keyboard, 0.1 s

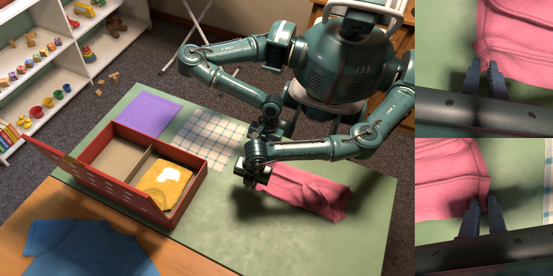R 174 930 636, -10 97 -23, -91 0 42, 13. L 134 931 523, 4 99 10, 91 0 -41, 12. Base. Camera 946, -1 79 61, 100 1 0

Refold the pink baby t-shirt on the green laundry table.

R> d1 s1 x7 L> d1 x5
